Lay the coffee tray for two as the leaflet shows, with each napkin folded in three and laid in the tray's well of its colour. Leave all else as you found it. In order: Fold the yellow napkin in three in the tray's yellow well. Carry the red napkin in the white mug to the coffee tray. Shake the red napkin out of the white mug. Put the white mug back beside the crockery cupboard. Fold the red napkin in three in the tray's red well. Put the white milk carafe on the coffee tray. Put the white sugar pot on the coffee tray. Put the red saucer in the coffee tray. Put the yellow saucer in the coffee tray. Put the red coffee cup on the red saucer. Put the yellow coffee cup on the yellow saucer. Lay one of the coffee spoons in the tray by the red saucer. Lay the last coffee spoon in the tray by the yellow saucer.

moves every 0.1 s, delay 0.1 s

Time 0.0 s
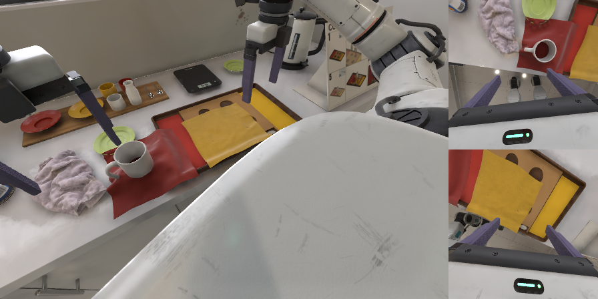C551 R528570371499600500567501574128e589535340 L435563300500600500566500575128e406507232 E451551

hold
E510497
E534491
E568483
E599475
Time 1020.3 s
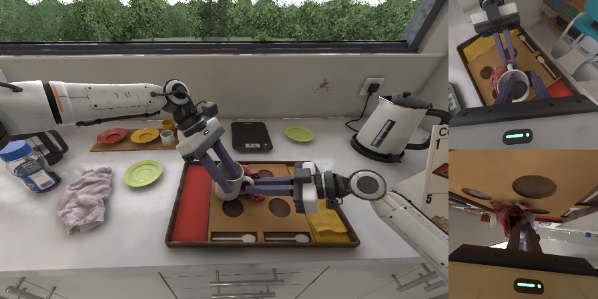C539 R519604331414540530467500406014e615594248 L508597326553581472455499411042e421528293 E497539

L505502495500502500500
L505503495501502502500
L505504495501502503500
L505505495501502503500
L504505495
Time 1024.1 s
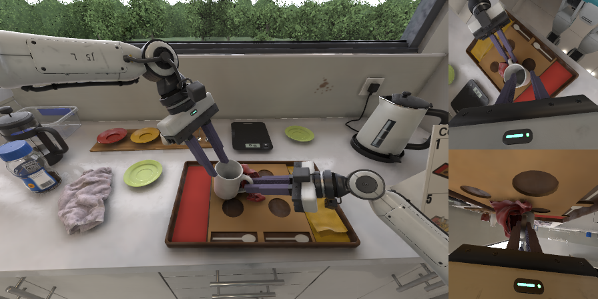C539 R518604331413539531466500406014e615594249 L498584329542591493439523424038e411513285 E497539

L488497502512509497500
L488498502513509497500
L489499502513509497500
L490499502512510497500
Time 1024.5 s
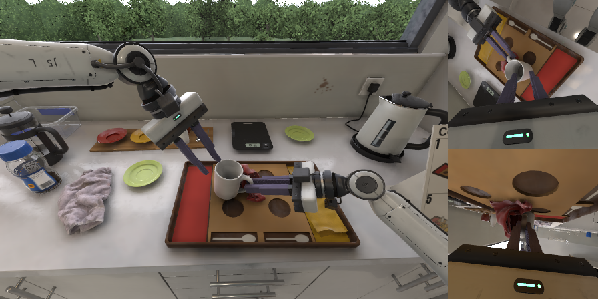C539 R518604331413539531466500406014e615594249 L492583330546588505431540439034e402514280 E497539

L492500502512510497500
L493502502512509496500
L493503501512509496500
L493503501513509497500
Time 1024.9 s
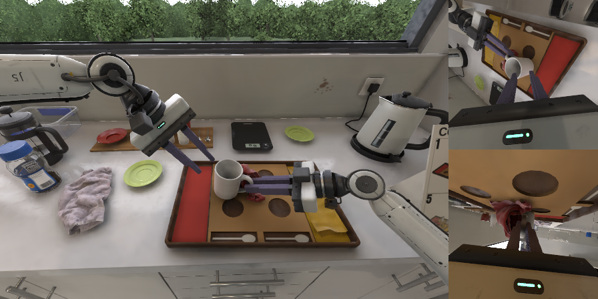C539 R518604331413540531466500406014e615594249 L489583331552584514426553459034e394518275 E497539

L494503501513509497500
L494503500512509497496
L494502501512509497500
L494502501512509496500
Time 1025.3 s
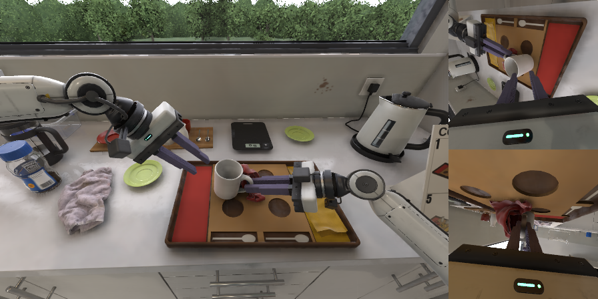C539 R518604331413540531466500406014e615594249 L486585332558578522424562480033e387523271 E497539

L494502500512510496500
L493503500513510497500
L494503501512509497500
L495502500511508497500
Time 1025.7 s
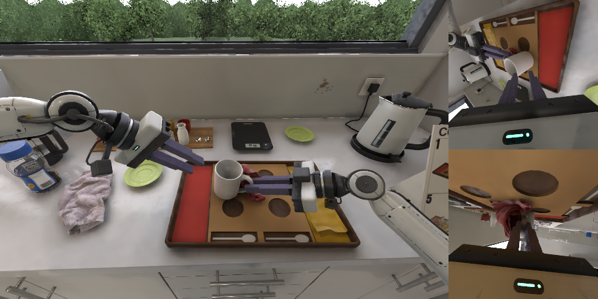C539 R518604331414540531466500406014e615594249 L483586332566570527426568504030e381530266 E497539

L496501500508506497500
L497501500505503498500
hold
L500500500
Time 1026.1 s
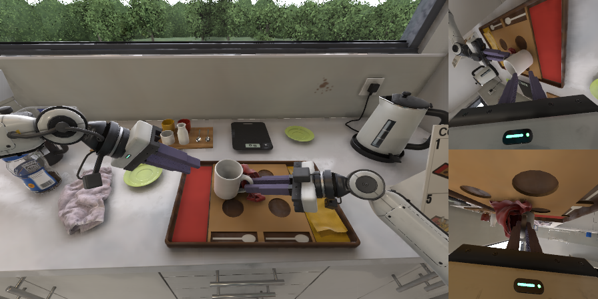C539 R518604331414540531466500406014e615594249 L482586332570565530430569517030e378533263 E497539

hold
hold
L500500500501501500500
L502501501503502500500e500499500
L504502502508504499500e498501498
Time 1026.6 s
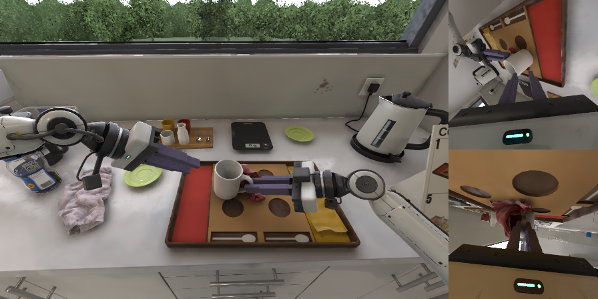C539 R518604331414540531466500406014e615594249 L482587333571564530430569519030e378533263 E497539

L506502502514506498500e496506496
L507503502520508497500e495510494
L508502501525509497500e495512493
L508500500529508497500e493513491
